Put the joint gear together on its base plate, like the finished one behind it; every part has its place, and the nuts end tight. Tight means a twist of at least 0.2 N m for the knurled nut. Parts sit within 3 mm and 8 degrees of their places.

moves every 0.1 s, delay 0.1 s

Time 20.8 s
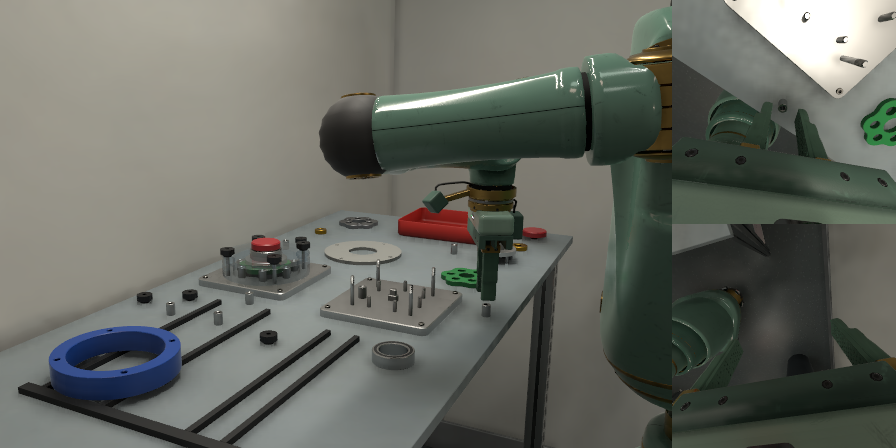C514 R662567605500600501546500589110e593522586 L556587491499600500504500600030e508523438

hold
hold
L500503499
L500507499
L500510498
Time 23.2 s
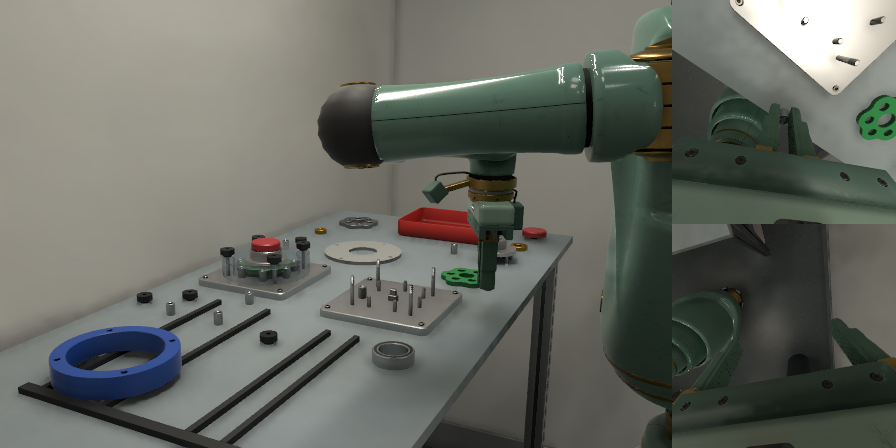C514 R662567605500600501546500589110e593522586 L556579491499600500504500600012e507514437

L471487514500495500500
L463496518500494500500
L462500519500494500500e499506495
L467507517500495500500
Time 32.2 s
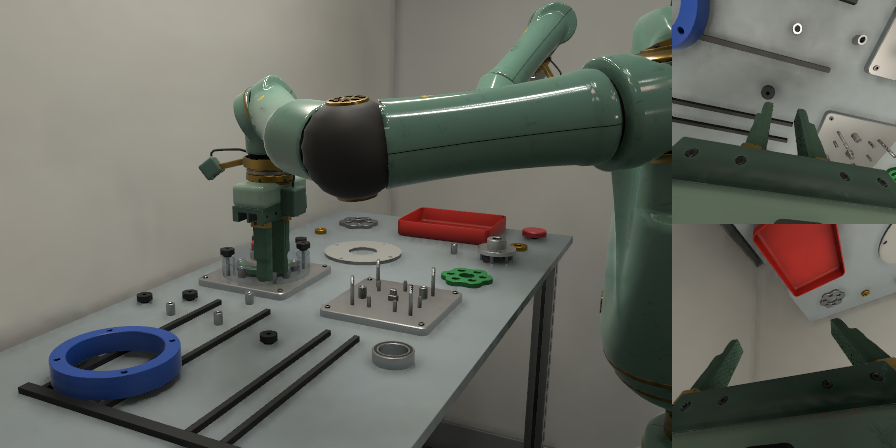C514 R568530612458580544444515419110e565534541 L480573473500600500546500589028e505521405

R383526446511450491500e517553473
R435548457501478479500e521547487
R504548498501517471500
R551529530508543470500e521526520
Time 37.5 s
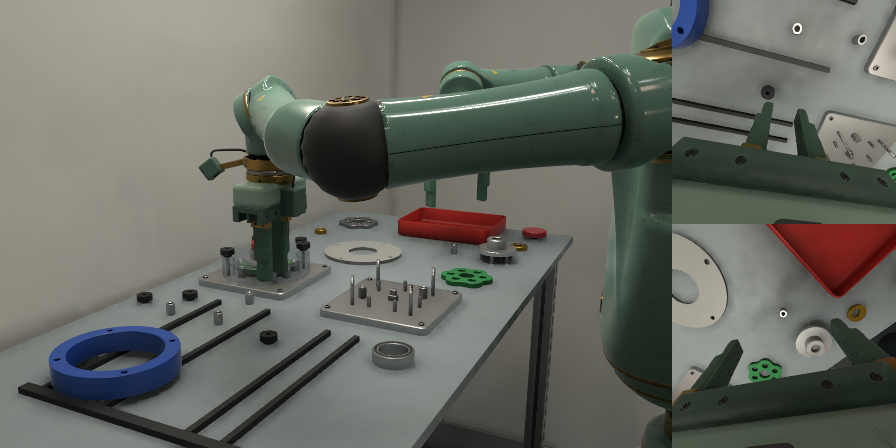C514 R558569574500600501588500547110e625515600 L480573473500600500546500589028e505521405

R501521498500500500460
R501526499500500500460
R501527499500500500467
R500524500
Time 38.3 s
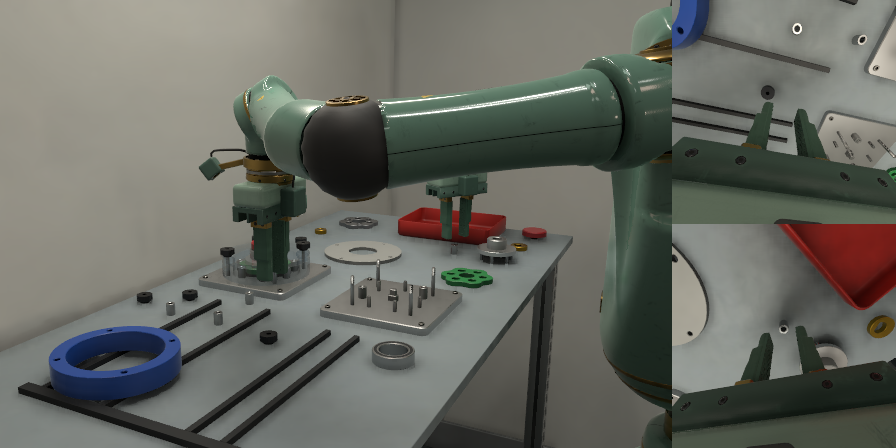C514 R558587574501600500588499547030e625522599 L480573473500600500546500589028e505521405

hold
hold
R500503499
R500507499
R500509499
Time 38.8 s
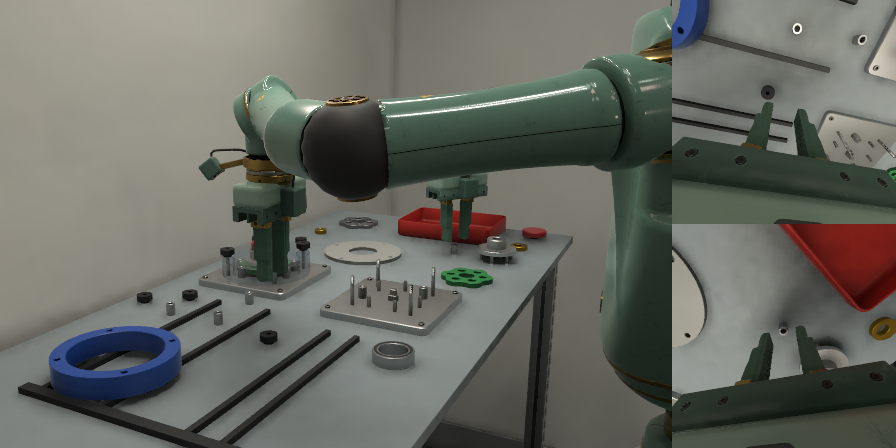C514 R558588574500600501588499547030e625523599 L480573473500600500546500589028e505521405

R500510499
R500509499
R500506500
R500503500
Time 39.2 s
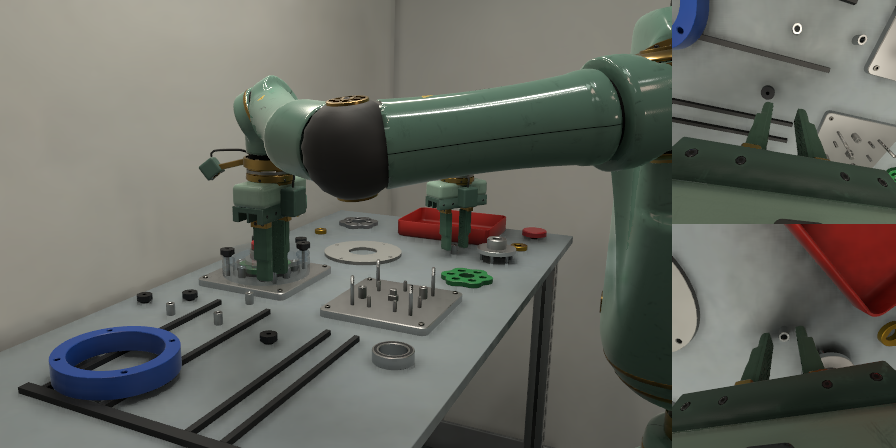C514 R558592573501600501588499547030e624525599 L480573473500600500546500589028e505521405

hold
hold
R501499500500500501470
hold
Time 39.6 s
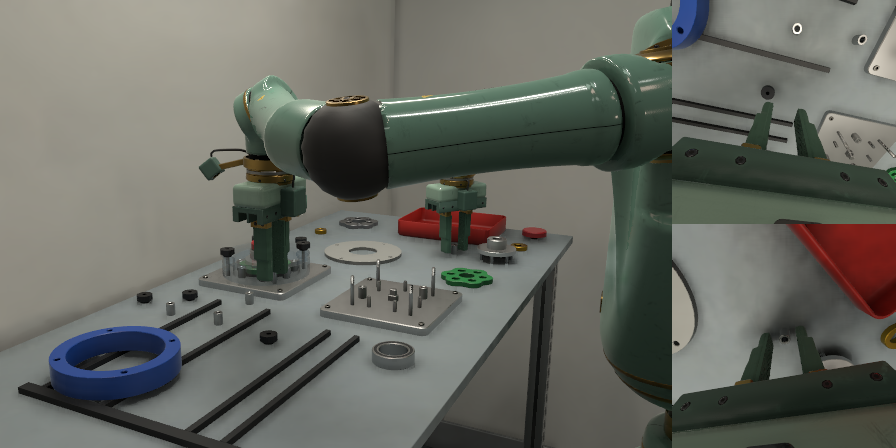C514 R558592574500600501588500547026e624525599 L480573473500600500546500589028e505521405

R500500500500500500500
hold
hold
hold
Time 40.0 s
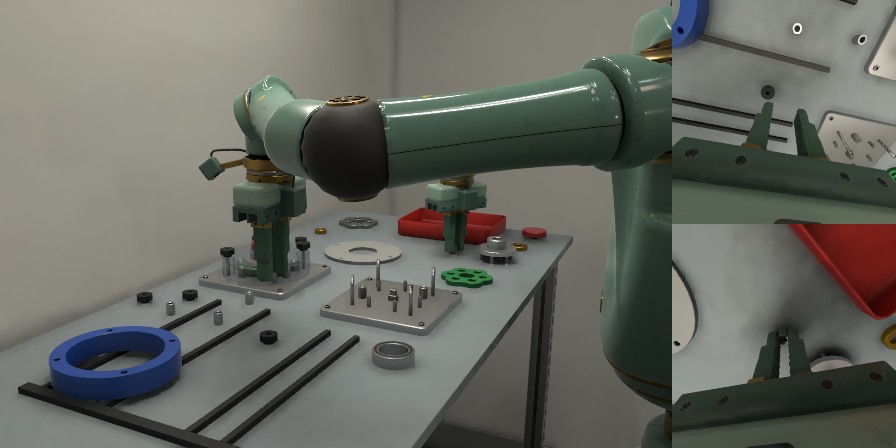C514 R558592574500600500588500547012e624525599 L480573473500600500546500589028e505521405

R501493499
R501486499
R501478499
R501472499
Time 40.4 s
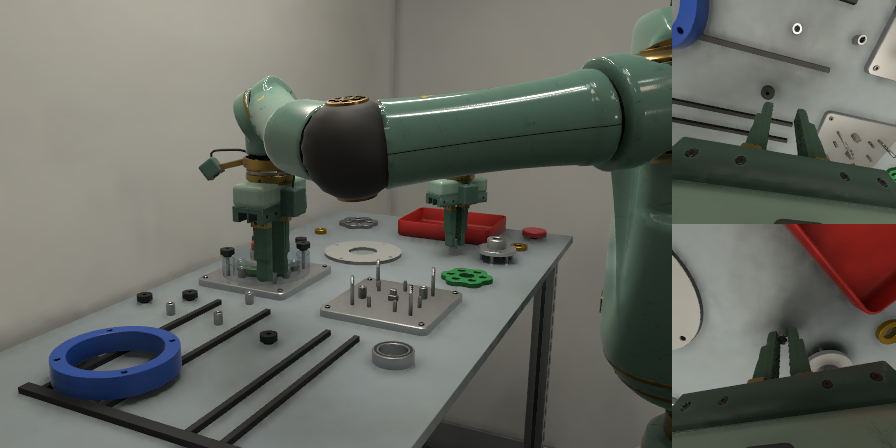C514 R558587573500600501588500547012e625523599 L480573473500600500546500589028e505521405

R499465497
R495462493
R488472481
R481487469
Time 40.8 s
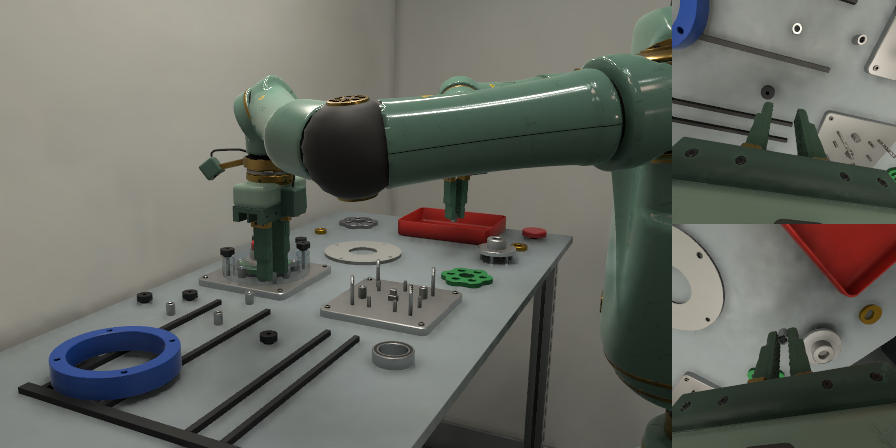C514 R556573570500600500588500547012e622517599 L480573473500600500546500589028e505521405

R477497463
R477500463
R477501463
R477502462
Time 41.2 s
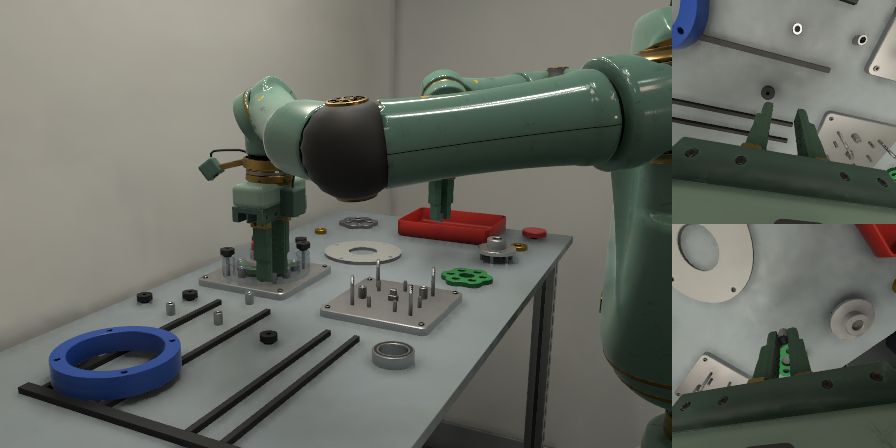C514 R546573554500600501588499547012e606518594 L480573473500600500546500589028e505521405

R477501462
R478499463
R477498463
R476498463
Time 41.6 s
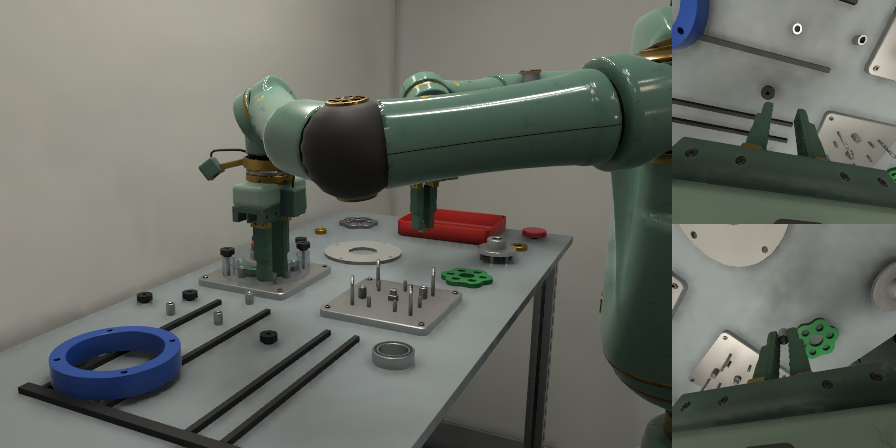C514 R536573538501600501588499547012e590519585 L480573473500600500546500589028e505521405

R475498464
R476498465
R477499464
R478500463e474504468
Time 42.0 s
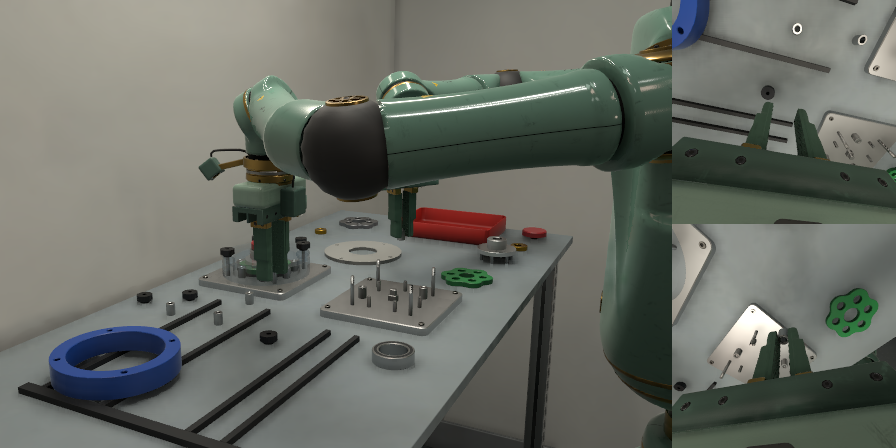C514 R526573522501600501588499547012e577518572 L480573473500600500546500589028e505521405

R479505466
R483511473
R490518485
R496522495
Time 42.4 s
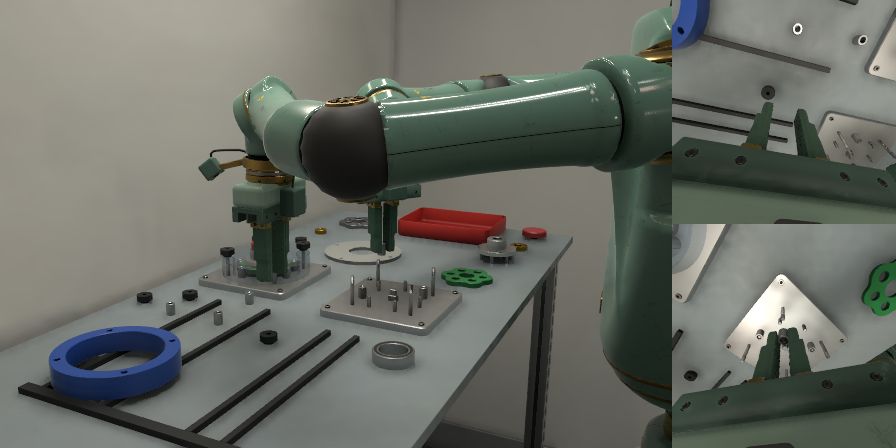C514 R518577510501600501588499547012e570521561 L480573473500600500546500589028e505521405

R500520500
R501515500
R501508500
hold
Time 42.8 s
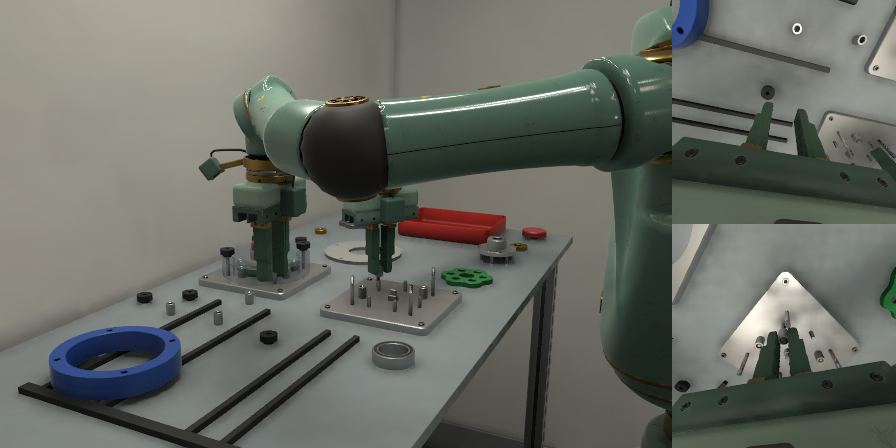C514 R518584510500600501588500547012e570525560 L480573473500600500546500589028e505521405

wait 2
R501500500
R501501500
R501503500
R500504500
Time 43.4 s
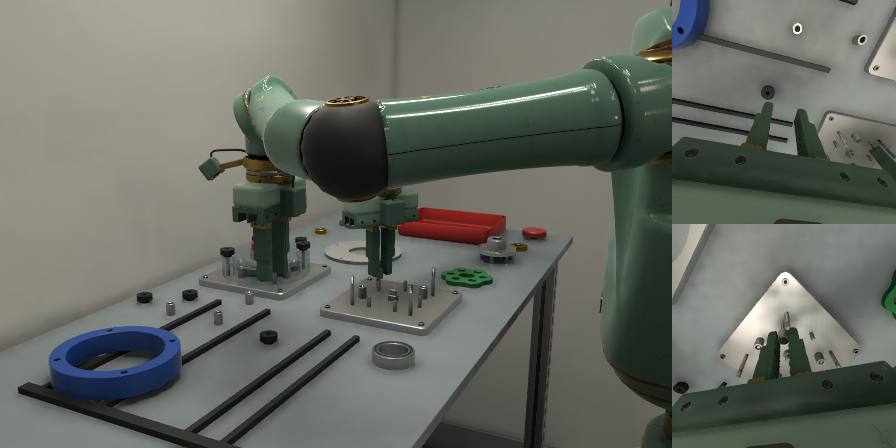C514 R518584510500600500588500547012e570526560 L480573473500600500546500589028e505521405

R500504499
R500504499
R500505499
R501506500
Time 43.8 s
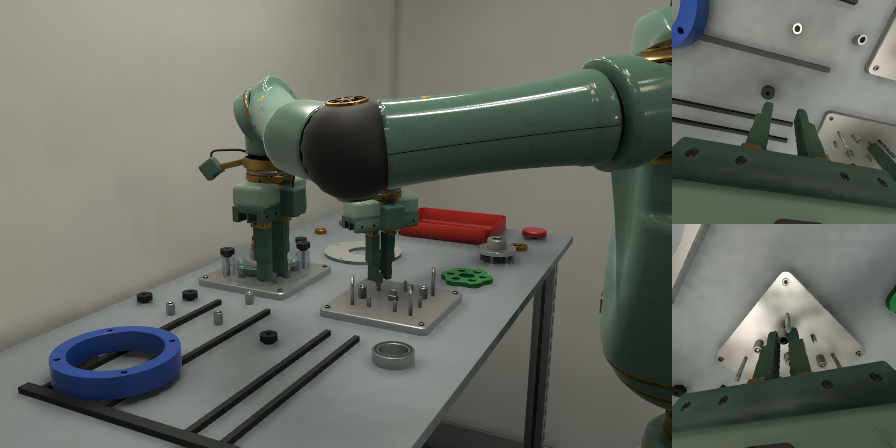C514 R518587510500600500588500547012e570527560 L480573473500600500546500589028e505521405

R501505500
R500505499
R500504499
R501503499
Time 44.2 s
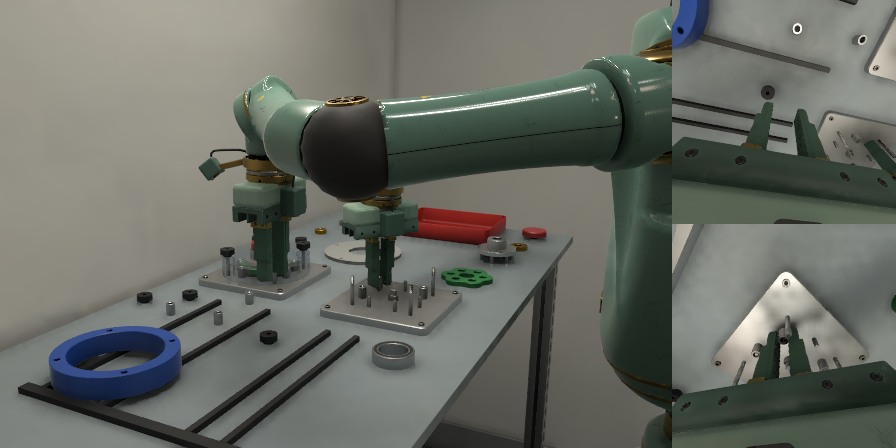C514 R518589510500600501588500547012e570528559 L480573473500600500546500589028e505521405

hold
R501501500
hold
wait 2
R500502500500500500515
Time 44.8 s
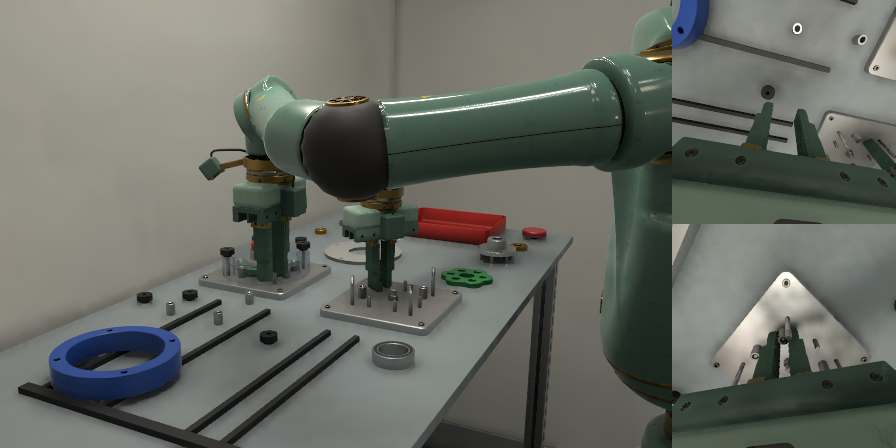C514 R518590510500600501588500547012e570529560 L480573473500600500546500589028e505521405

R500502500500500500514
hold
hold
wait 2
R501492500
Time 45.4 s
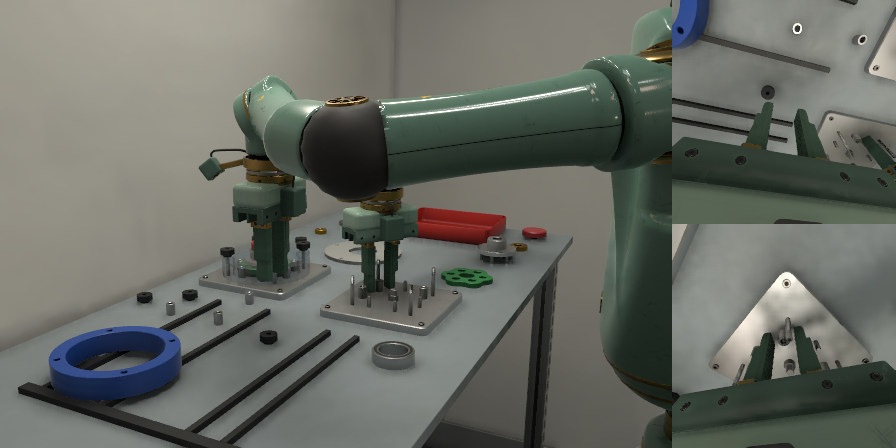C514 R518590510500600501588500547026e570529559 L480573473500600500546500589028e505521405

R501485501e500494502
R501477500
R503473501
R509470509500501500500
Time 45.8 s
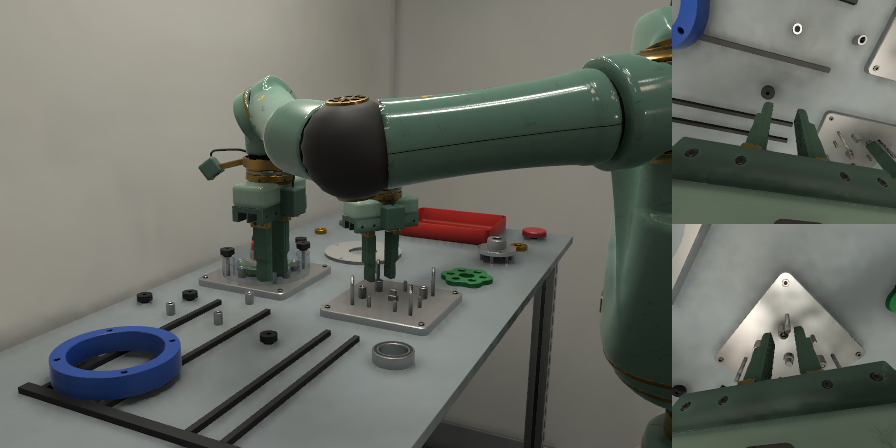C514 R518583510500600500588500547026e570524561 L480573473500600500546500589028e505521405

R517473518500503500500
R526483526500504499500
R532494531500505499500e526501533
R535499533500506499500
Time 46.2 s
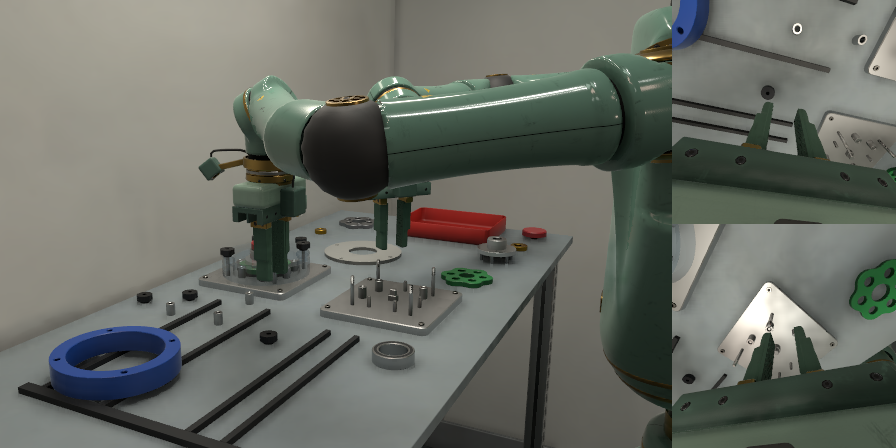C514 R526574519500600501590500543026e578520573 L480573473500600500546500589028e505521405

R536500532500506499522
R536500533500505500500
R535500533500505500500
R535500533500506499500
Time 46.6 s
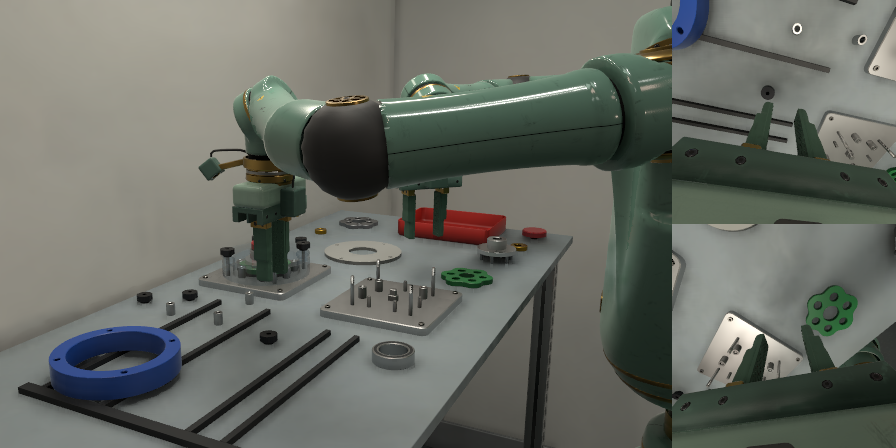C514 R541574533499600500593501536048e593521587 L480573473500600500546500589028e505521405

R535501532501506498500
R535501532501505499500e542501521
R535500533500505499500
R536500533500506499500
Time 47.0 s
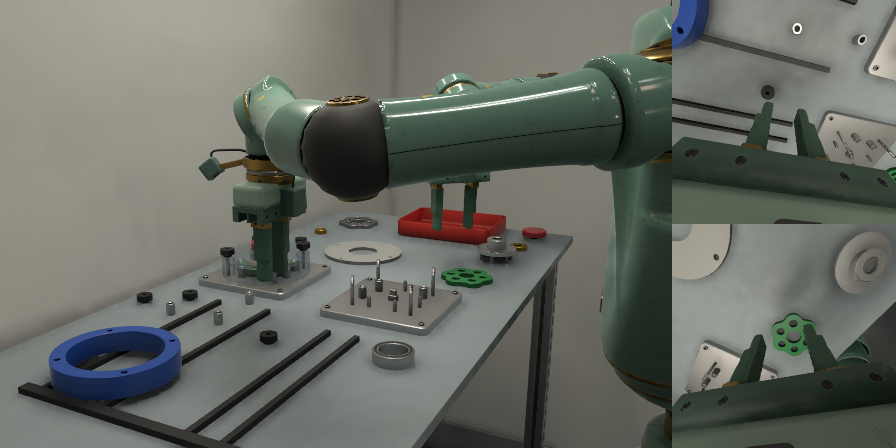C514 R555574547499600501596500528048e612521596 L480573473500600500546500589028e505521405

R536499532500506499500
R536499531500505499500
R535500532500505500500
R533501533500505500500
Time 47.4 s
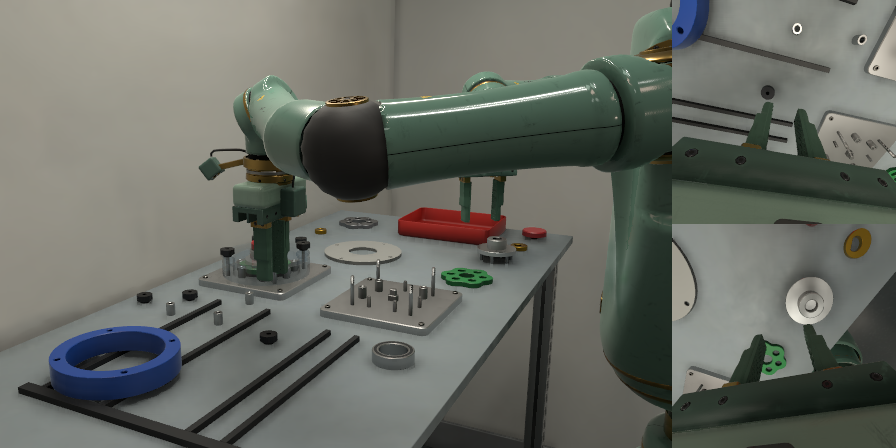C514 R570574560500600500598500520048e633518601 L480573473500600500546500589028e505521405

R534500534500506499500
R534500533501506499500
R533502531501505499500
R527511525500504500500
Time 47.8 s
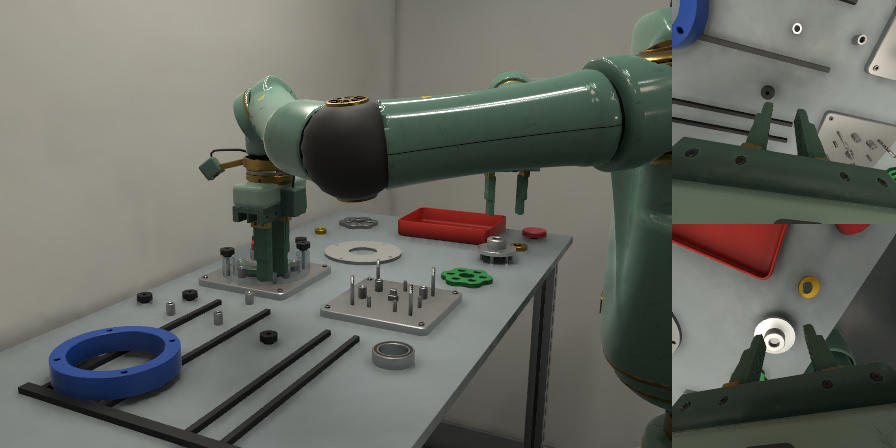C514 R584574575500600501599500512048e655515599 L480573473500600500546500589028e505521405

R520521518500503500500
R510526509
R503526503
R500520501
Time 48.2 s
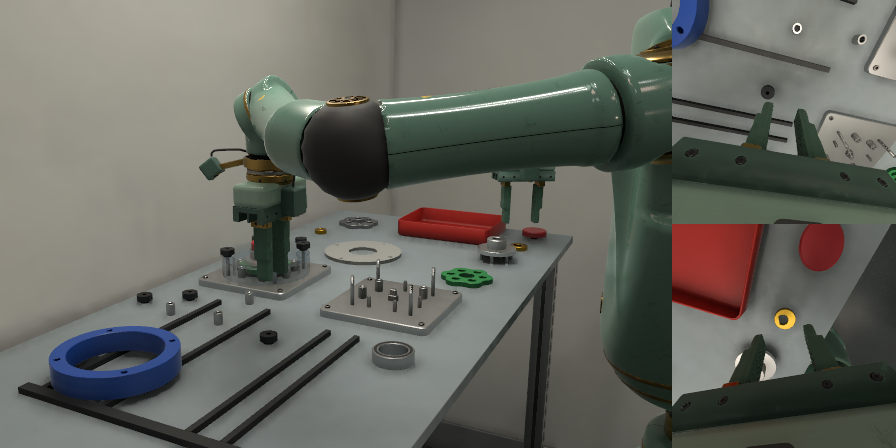C514 R591583582500600500600500509048e660516598 L480573473500600500546500589028e505521405

R500514500
R500507500
hold
hold
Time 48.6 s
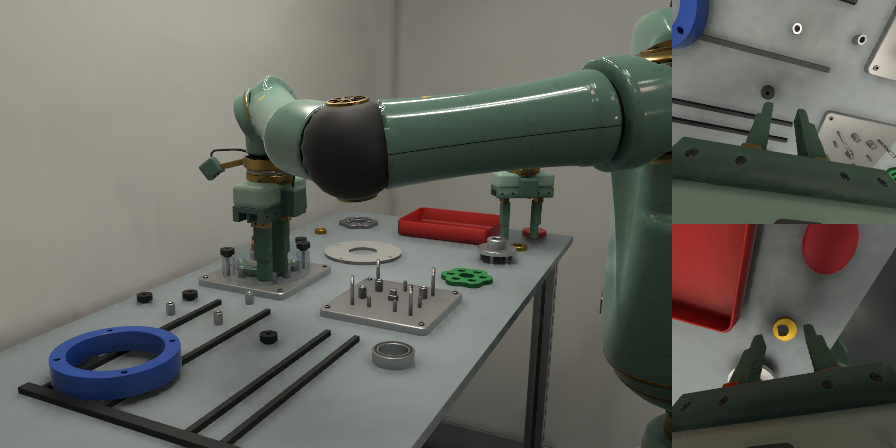C514 R591588582500600501600500509048e660517598 L480573473500600500546500589028e505521405

hold
hold
hold
R500499500
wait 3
R501503500
R501507500
R502510501
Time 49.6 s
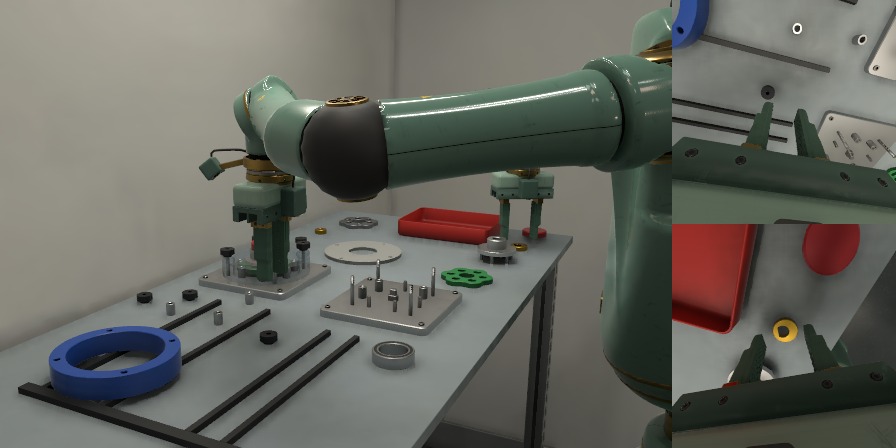C514 R591590582500600501600500509048e659517598 L480573473500600500546500589028e505521405

R502511500
R502509500
R501506499
R500504499
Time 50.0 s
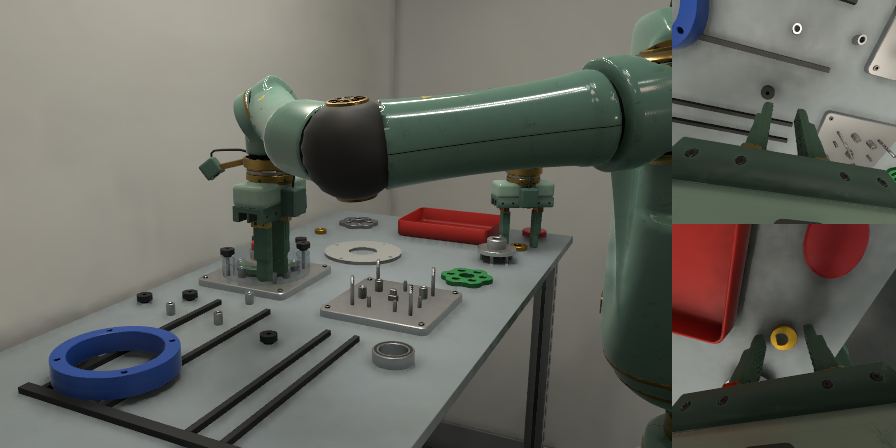C514 R592594582500600501600500509048e659518598 L480573473500600500546500589028e505521405

hold
hold
R500499500500500500460
R500499500500500500460
R500500500500500500466
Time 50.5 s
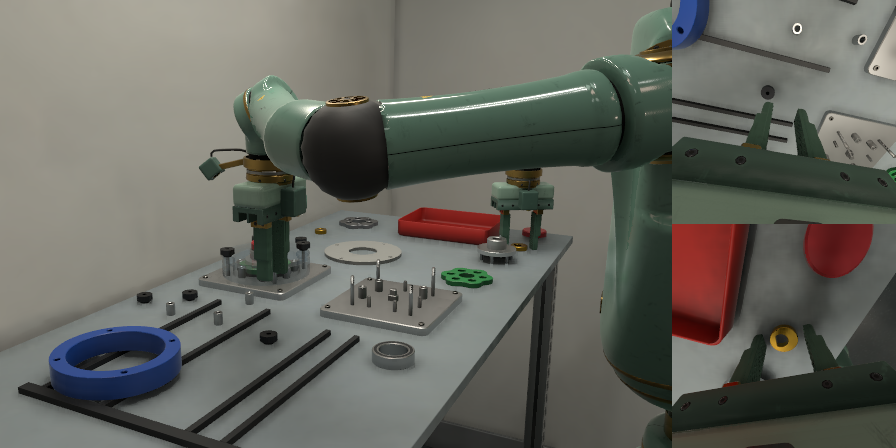C514 R592594582500600501600500509032e659518598 L480573473500600500546500589028e505521405

hold
hold
hold
R501493500
R501486500
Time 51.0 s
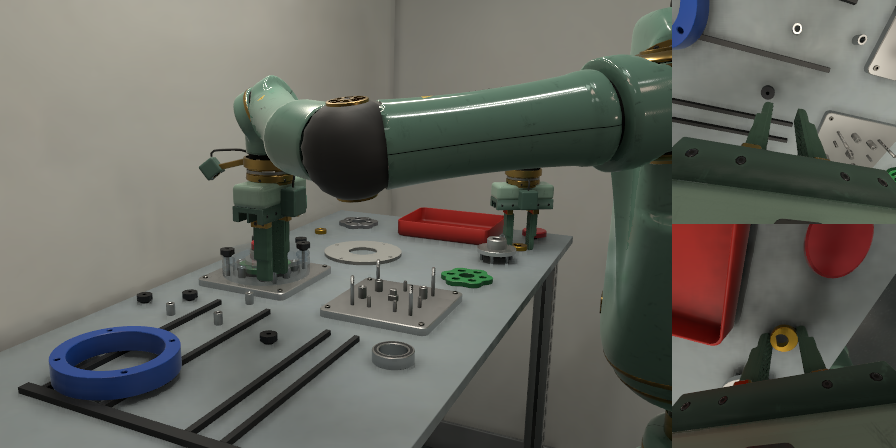C514 R592593582500600501600500509032e659518598 L480573473500600500546500589028e505521405

R501477500
R500471499
R498464498
R494462494500499500500
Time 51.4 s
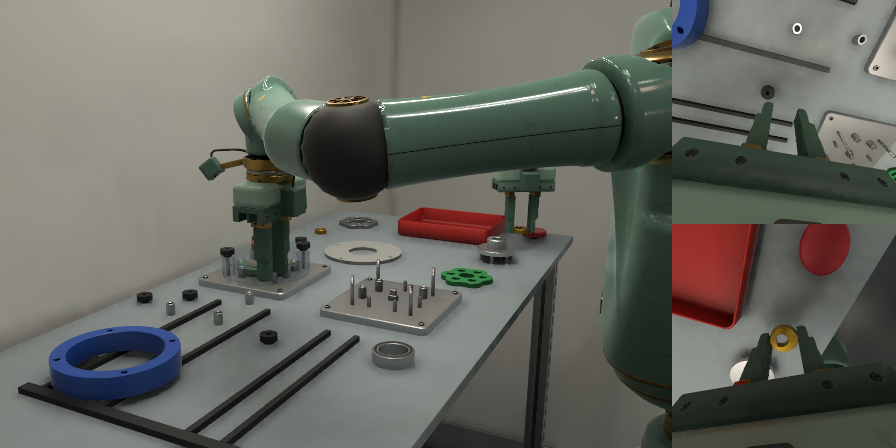C514 R591581582500600501600500509032e661515597 L480573473500600500546500589028e505521405

R485473482500494500500
R476487471500488500500
R472496466500486499500e456506509
R470498465500486500500
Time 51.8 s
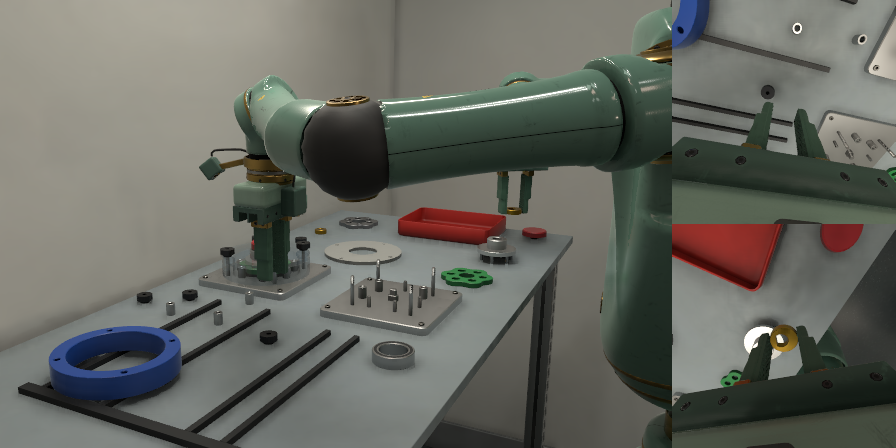C514 R583574571500600501597499523032e648517600 L480573473500600500546500589028e505521405

R471499465500487500500
R471500464499487500500
R471501465499487501500
R471501465500486501500
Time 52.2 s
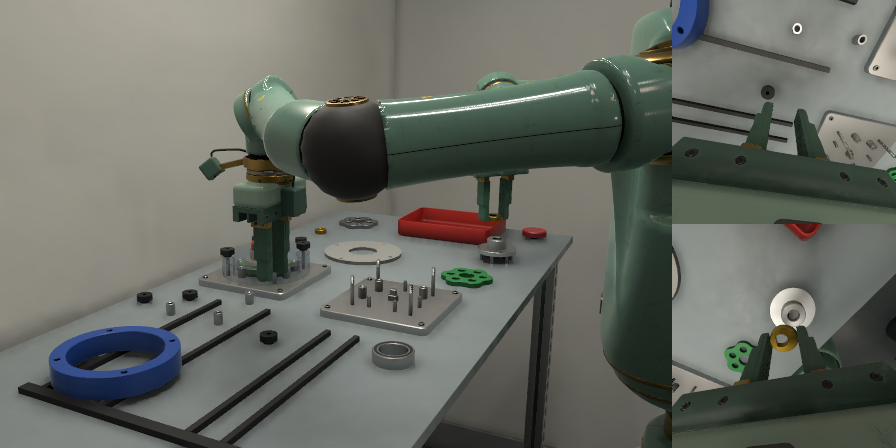C514 R570574556500600501591499541032e627519600 L480573473500600500546500589028e505521405

R471500465500486501500
R471500464500487500500
R471500464499487500500
R472499464499486501500
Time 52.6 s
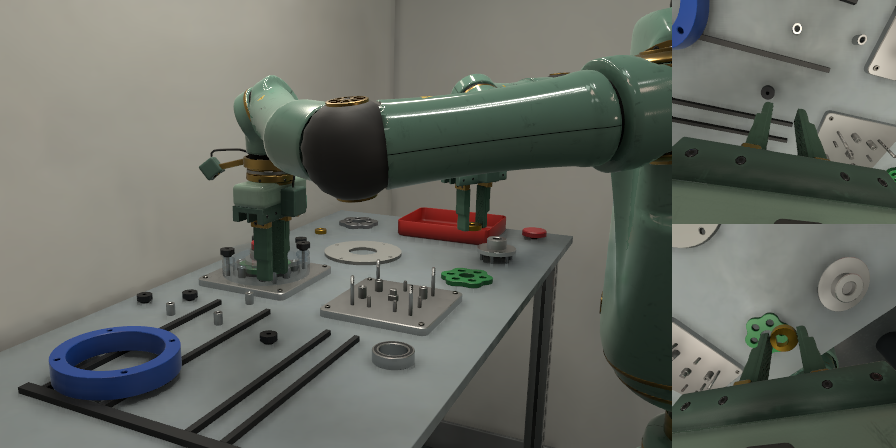C514 R557574541501600501581499559032e606520594 L480573473500600500546500589028e505521405

R471499465500486501500
R470499466500487501500
R470499465500487501500
R472499465500487500500
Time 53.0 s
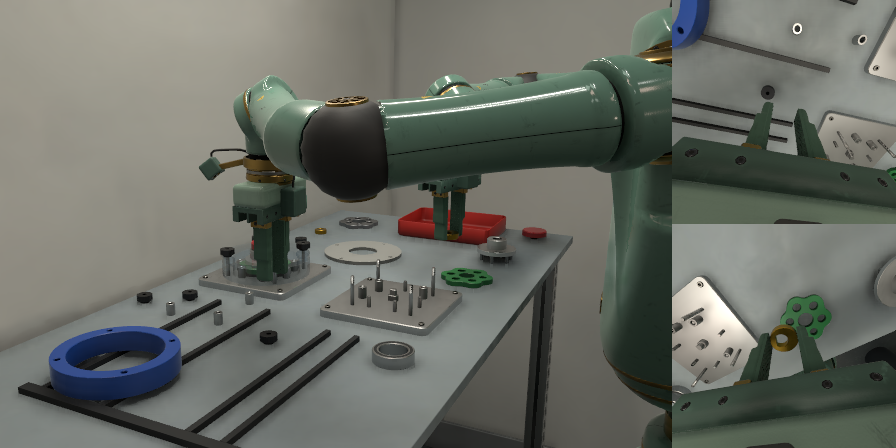C514 R545574526500600501568499574032e588519583 L480573473500600500546500589028e505521405

R471499464499486500500
R470499465499486501500e470500468
R471500465500486501500
R473501467500487501500
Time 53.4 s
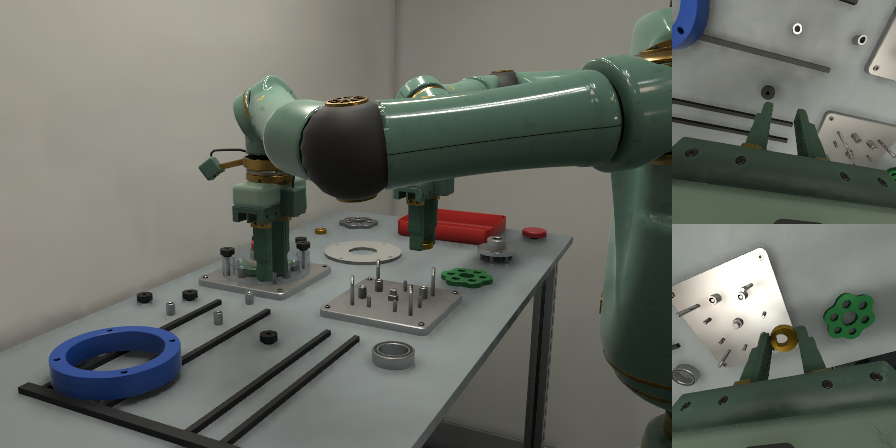C514 R532574511500600501551499586032e574518569 L480573473500600500546500589028e505521405

R475505471499488501500
R478511476499490501500
R486518485500494501500
R495522494
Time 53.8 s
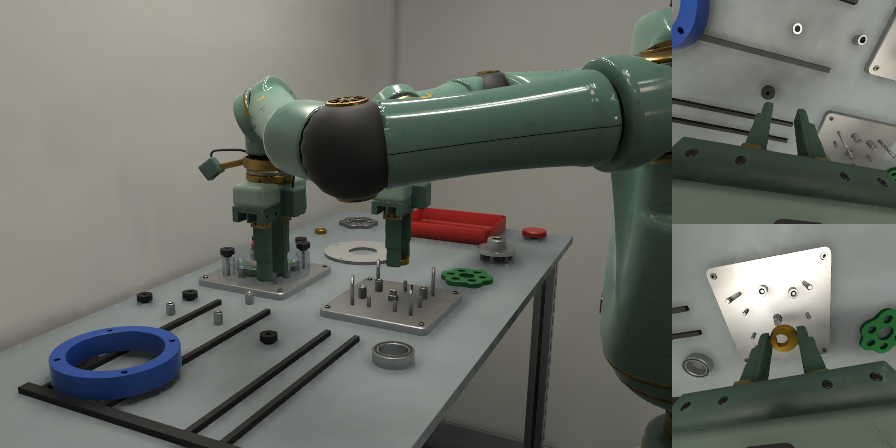C514 R523579500500600501538499592032e567519557 L480573473500600500546500589028e505521405

R500520499
R501514501e503513500
R501507501
hold
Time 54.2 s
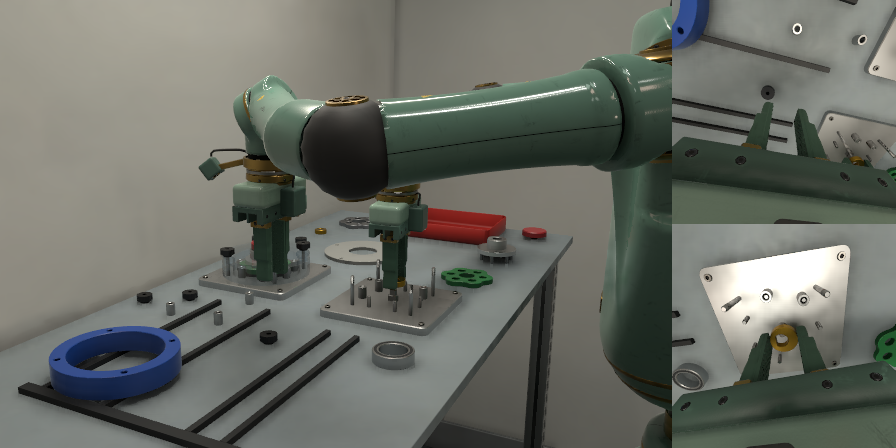C514 R523585500499600501538500593032e568524556 L480573473500600500546500589028e505521405

hold
hold
R500500500
R500501500
R501503500
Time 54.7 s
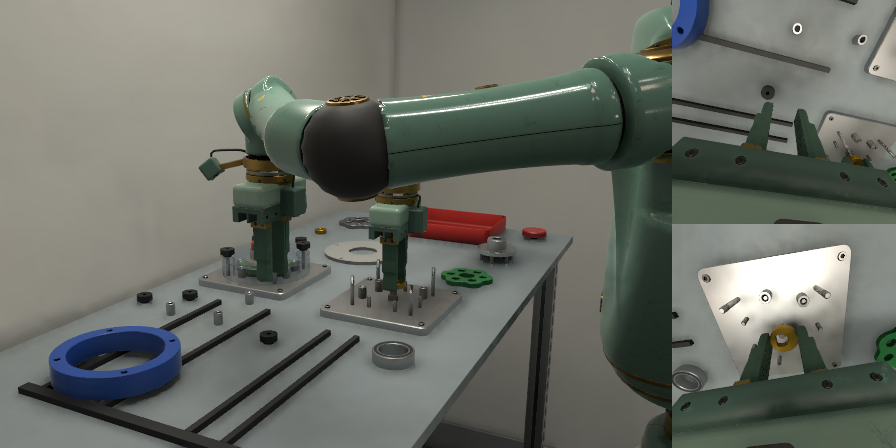C514 R523586500499600501538499593032e568525556 L480573473500600500546500589028e505521405

R501504501500499500500
R500504501
R500505500
R501505499
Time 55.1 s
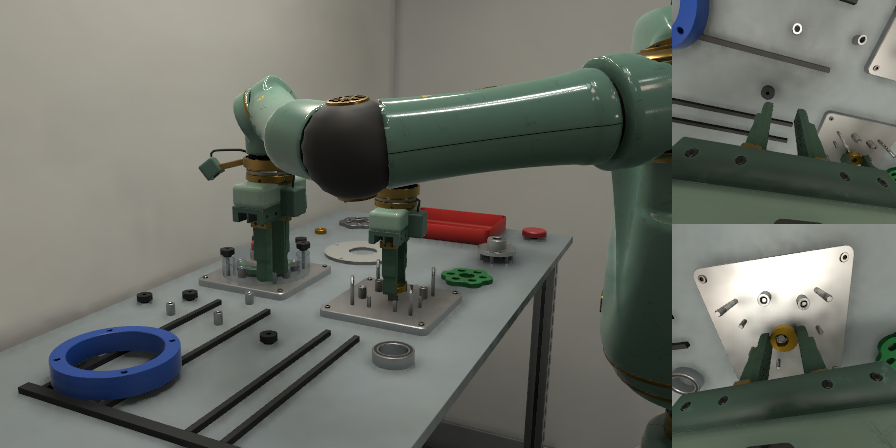C514 R523588501500600501537499593032e568526556 L480573473500600500546500589028e505521405

R501505500
R501504500
R501504500
R501503500
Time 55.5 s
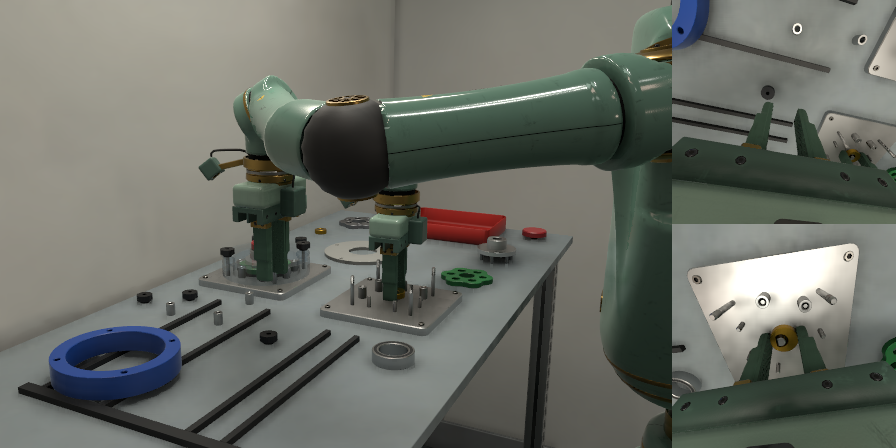C514 R523590501499600501537499593032e568527556 L480573473500600500546500589028e505521405

hold
R501500500
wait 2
R501500500
R501501500500500500514
hold
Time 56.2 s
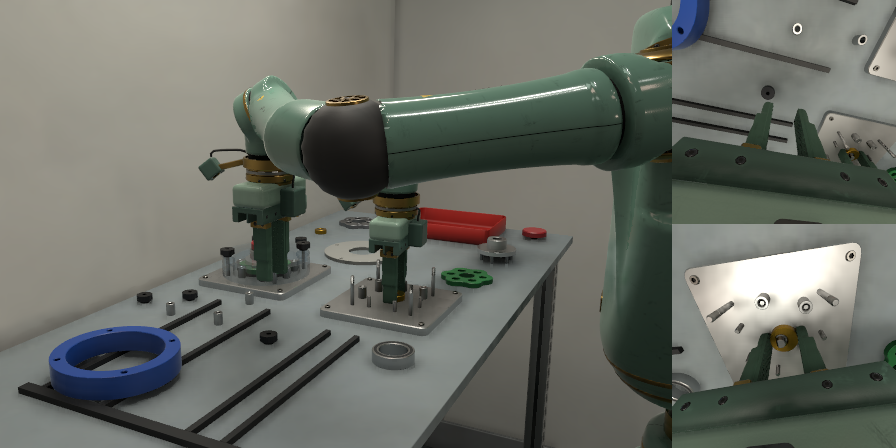C514 R523591501499600501537500593032e568527556 L480573473500600500546500589028e505521405

hold
hold
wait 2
R500493499
R500485499
